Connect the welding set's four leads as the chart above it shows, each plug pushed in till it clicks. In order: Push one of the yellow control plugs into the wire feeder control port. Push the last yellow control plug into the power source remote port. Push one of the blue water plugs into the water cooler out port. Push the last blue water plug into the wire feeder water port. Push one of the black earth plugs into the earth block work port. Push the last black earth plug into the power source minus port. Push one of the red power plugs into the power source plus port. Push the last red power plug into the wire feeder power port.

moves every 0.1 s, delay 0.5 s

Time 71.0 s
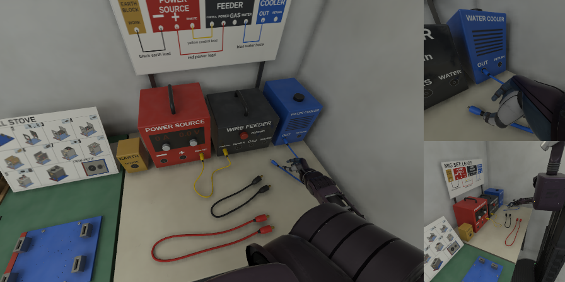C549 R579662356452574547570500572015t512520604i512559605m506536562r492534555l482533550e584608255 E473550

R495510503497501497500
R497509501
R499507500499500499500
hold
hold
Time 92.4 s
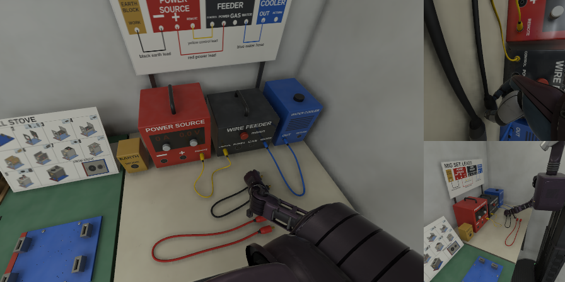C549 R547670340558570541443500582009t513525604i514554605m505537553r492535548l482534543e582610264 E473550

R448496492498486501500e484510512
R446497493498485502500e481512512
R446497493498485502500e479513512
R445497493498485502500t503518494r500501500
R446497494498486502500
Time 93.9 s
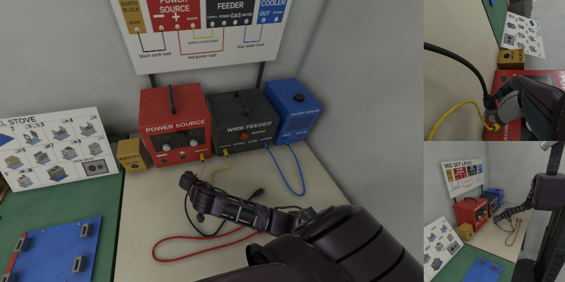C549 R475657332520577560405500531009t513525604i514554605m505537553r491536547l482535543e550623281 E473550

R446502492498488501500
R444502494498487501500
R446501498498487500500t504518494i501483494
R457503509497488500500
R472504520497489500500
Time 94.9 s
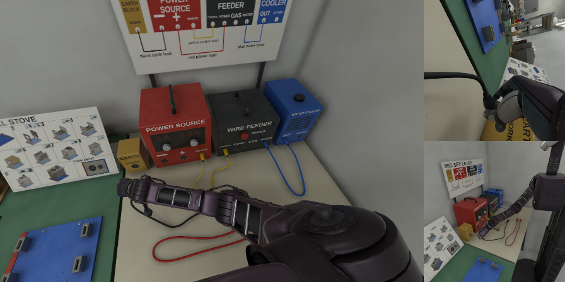C549 R420660330492582557401501485009t515524604i513554605m505537553r491536547l482535543e509613297 E473550

hold
hold
hold
hold
R501500498
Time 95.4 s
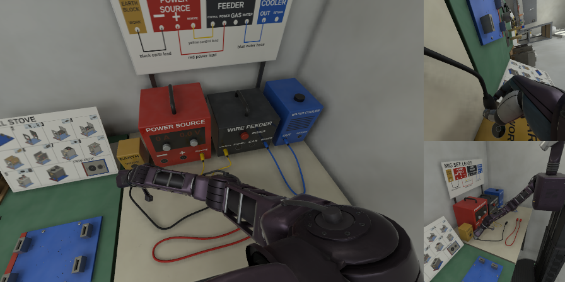C549 R417661337488583555402500479009t515524604i513554605m505537553r491536547l482535543e507610300 E473550

hold
Rt500518494
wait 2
R501499503501499500500
R502499507503498500500
R503499510504498501500
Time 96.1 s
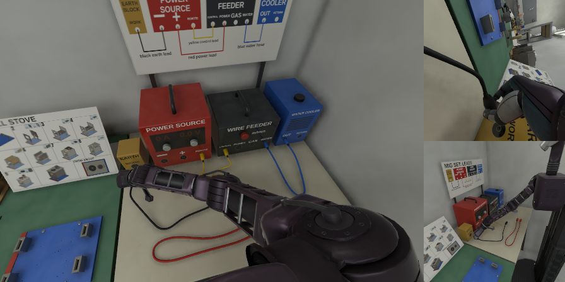C549 R417661336488583555402500479009t515524604i513554605m505537553r491536547l482535543e507610300 E473550

R502499510503498501500
R501500509503499500500
R500500508502499500500t499518494
R499500507
R499499506
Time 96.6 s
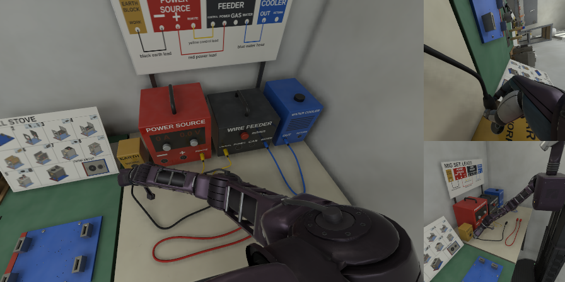C549 R418661339486581558403500477009t514524604i513554605m505537553r491536547l482535543e508609301 E473550

R498499505
R497498505
R498498504
R499498504
hold
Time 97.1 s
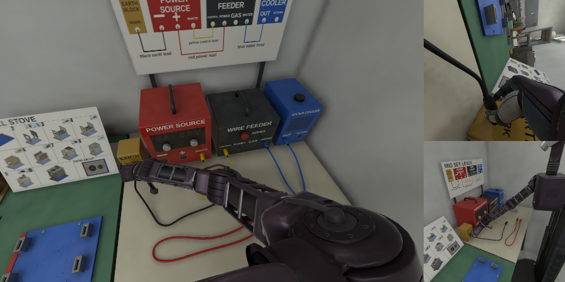C549 R418661344485579560403500475009t512525604i513554605m505537553r491536547l482535543e507607304 E473550

R499500504
hold
hold
hold
R501498500
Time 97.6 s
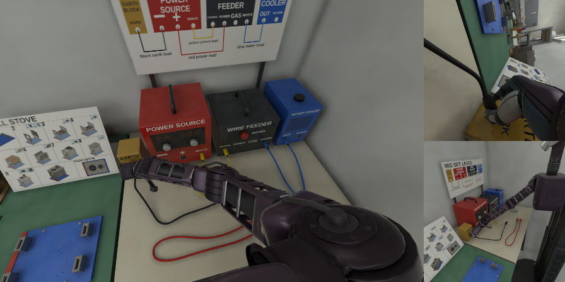C549 R417661346485579559403500475009t514525604i513554605m505537553r491536547l482535543e505606305 E473550

R502498496
R502499493
R501499491
hold
R500499497
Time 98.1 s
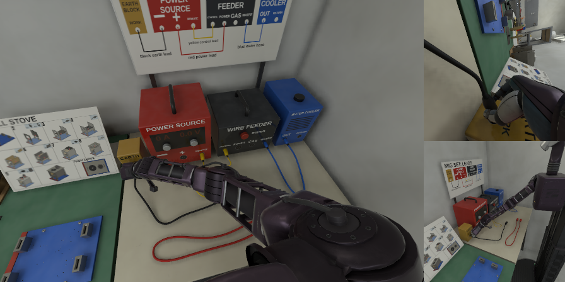C549 R418661345485579559403500475009t513525604i513554605m505537553r491536547l482535543e506606305 E473550

hold
hold
R500500500497501500500
R499501501494502499500
R499501503494502498500
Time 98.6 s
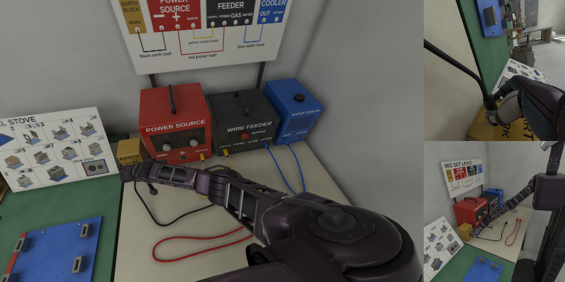C549 R418661343485579560403500475009t512525604i513554605m505537553r491536547l482535543e508608303 E473550

R499501504495502499500
R498500504
R498500504
R499500504
R499500503t503518494
hold
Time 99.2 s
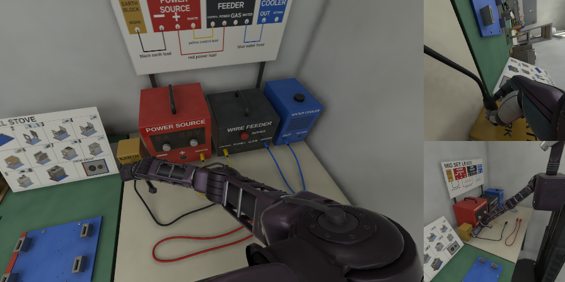C549 R418661344488583554403500478009t511525604i513554605m505537553r491536547l482535543e505606304 E473550

R500499501
hold
hold
R500498501
R500496501501500500500
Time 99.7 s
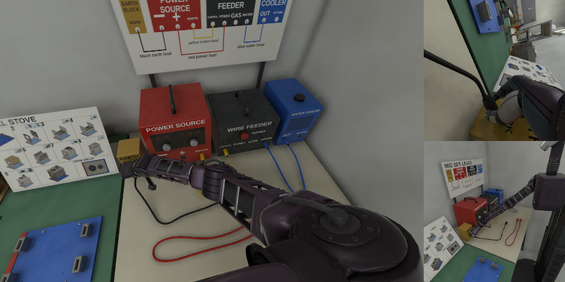C549 R417662346488584553402500478009t512525604i513554605m505537553r491536547l482535543e504604305 E473550

R500497501502500500500
R499498502503500500500
R499499503504500501500
R499499504504500501500
R499499505
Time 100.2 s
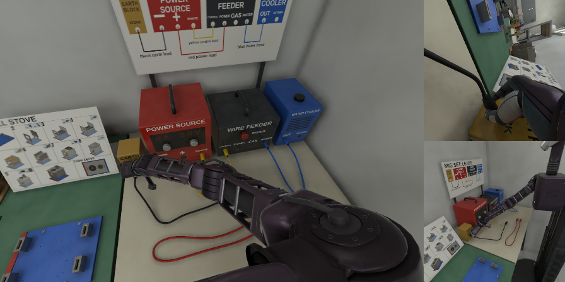C549 R417661346488584553402500478009t513525604i513554605m505537553r491536547l482535543e504604305 E473550

R499499505
hold
hold
R501500501t499514496i502487496
R502500498t500505499i501495499
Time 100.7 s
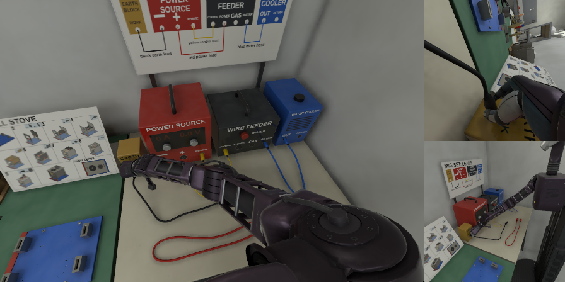C549 R417661347487581557403500478009t514525604i513554605m505537553r491536547l482535543e504605305 E473550

R503501491502500500500t500499500i500501500
R504501484503500501500t501497500i500503500
R505501478
R505500479502501500500
R503500487502501500500t500499500m500499503r500500501l500499502
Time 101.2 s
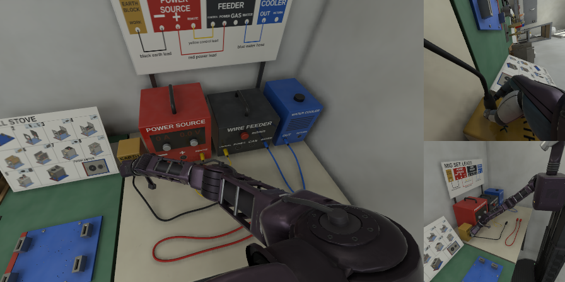C549 R417661347487581557403500478009t514524604i513554605m505537553r491536547l482535543e504605305 E473550

Rt499499500m500499506r500498505l500498505
Rm500499506r500499503l500499503
Rr500499505
Rt499505500i500495500m500501505r500499505l501500504
R499500500500499500500
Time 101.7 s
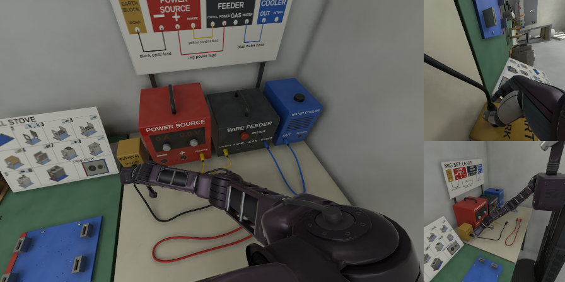C549 R419661339487579560402500478014t514521604i513558605m505537553r491536547l482535543e509611300 E473550

Ri500494500
R499499501t500505500i501494500
Rt500504500i501494500
Rt500504500i501494500
Rt500505500i500494500
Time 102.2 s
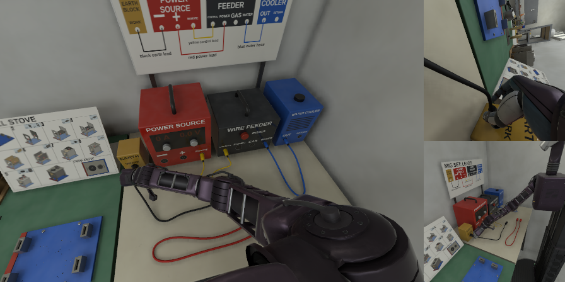C549 R419661339487579560402500478011t513523605i513556606m505536561r491534554l482533548e509611300 E473550

R499500500t500505500i500499500
R499500503t500506499i501493498m500500499
R499500505t501513496i503485495m500500497r500500498l500500498
R498499506t501518493i503479492
R498499508t501519492i503479491m500500497r500500497
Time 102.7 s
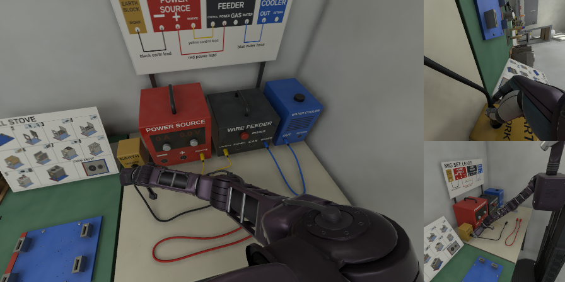C549 R419661340486579560403500478001t513529605i514548606m505537563r491534556l482533550e509611301 E473550

R499500509m500500497l501500498
R499500510r500500498
R498501512m500500497r500500498l501500498
R498501513r500500498l500500498
R499500514
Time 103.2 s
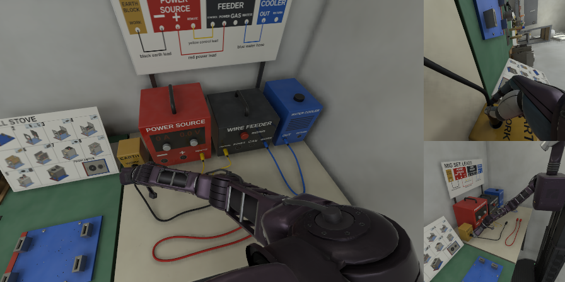C549 R418661341486579560403500478000t515530605i516546606m505537560r491534554l482533549e508610302 E473550

R499501514t499519493m500500498r500500498l500500498
R500501514
R500501514
Rm500501498r500501498l500501499
hold
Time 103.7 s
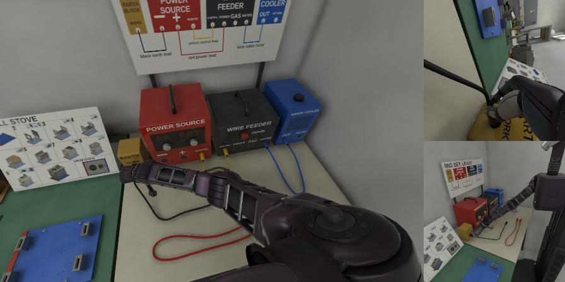C549 R418661343486579560403500477000t516530605i515546606m505537556r492534551l482533546e507608304 E473550

hold
R501502509
R502502505
R503503503
R503503501
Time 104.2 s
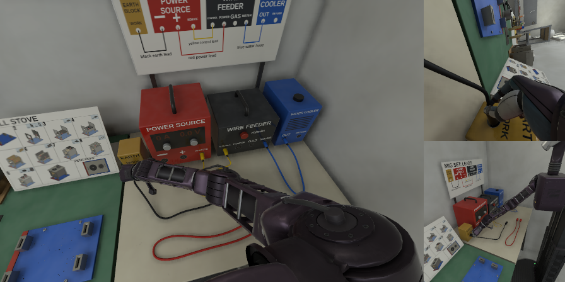C549 R417660344486579559403500477000t516530605i515546606m505538553r492534548l482534544e506608305 E473550

R503503499
R503502498
hold
hold
R500499499500500500500
hold
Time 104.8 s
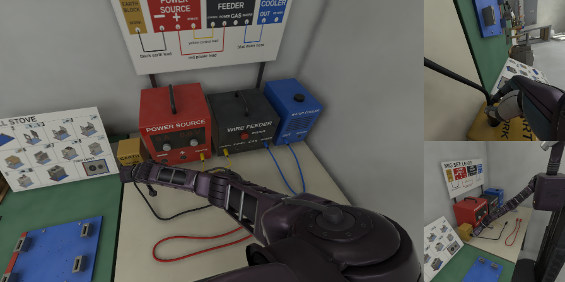C549 R418661342486579560403499477000t515530605i514546606m505538553r492534548l482534544e508609302 E473550

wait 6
Rr500501499l500501499
Rt500515494i502484493m500499501r500501500l500501500
R501501499t499503498i500497498m500500502r500500503l501499503
Rt499490499i500511499m500498506l501497504
Rt499487500i499515499m500499505r500499507l500499503
Rt500486500i500516499r500499505l500500502
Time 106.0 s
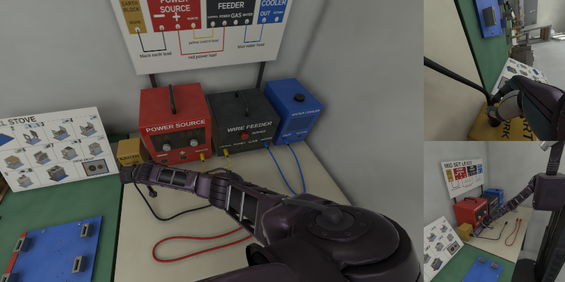C549 R418661341486579560403500477000t514530605i513547606m505538553r492535547l482535543e508609301 E473550

Rt500492500i500508500m500500502l500500501
Rt500497500i500502500m500500504l500500501
Rr500500501l500500501
R500499499l500500501
R500498499l500500501
R500494496l500500501
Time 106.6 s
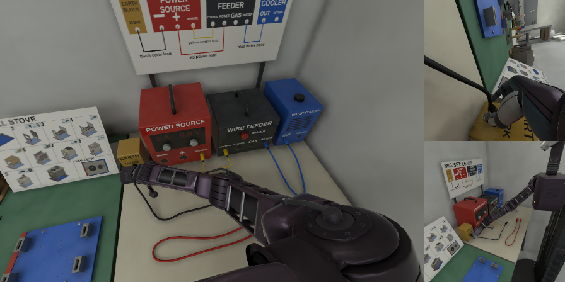C549 R419661341486579560403500478020t513517604i513563605m505536559r492534555l482533547e508610301 E473550

R501487492l500500501
R502481486
R504476481
R505475479
R504476480
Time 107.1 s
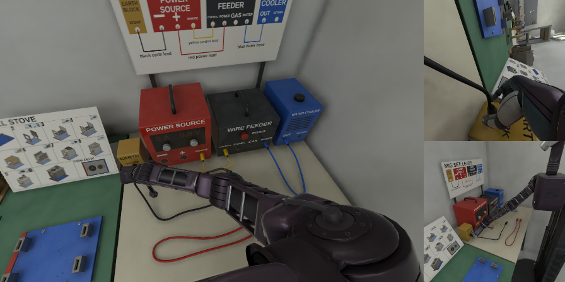C549 R419660341486579560403500477021t513516604i513562605m505536562r492534556l482533549e509610301 E473550

R502484485
R501493493
hold
hold
hold
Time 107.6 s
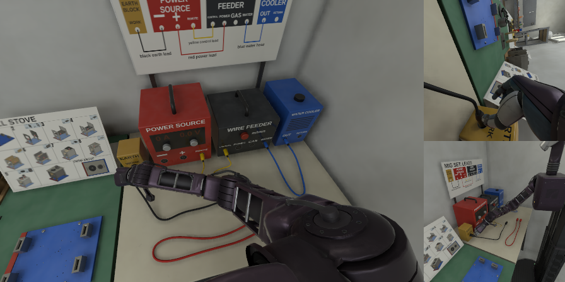C549 R421648332486579560403499477021t513516604i513562605m505536562r492534556l482533549e515612301 E473550

hold
R499499499
R499494500e499494500
R500486500e499486500
R500478499e500480500
R500475498e500478501
R500475499e499477501
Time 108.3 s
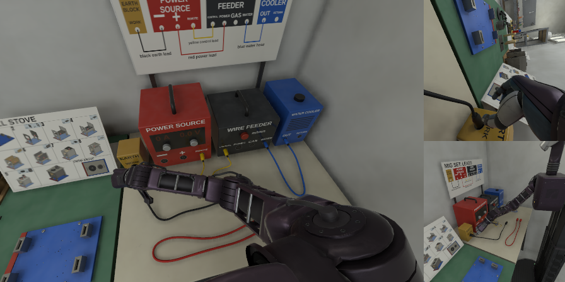C549 R421646330486579560403500478021t513516604i513562605m505536562r492534556l482533549e515613301 E473550

R499479499e499478500
R499485499e499481499
Re500490499
hold
hold
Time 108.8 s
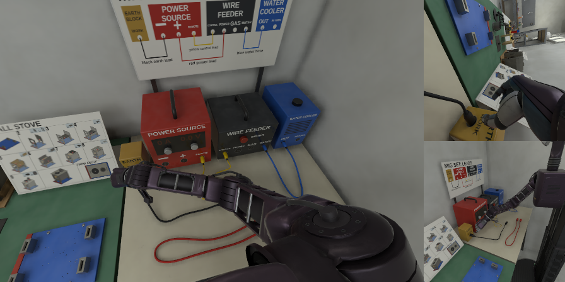C549 R421645330486579560403500478021t513516604i513562605m505536562r492534556l482533549e515611301 E473550

hold
hold
R511499496504505501500
R524499492508510504500
R535501488511514506500
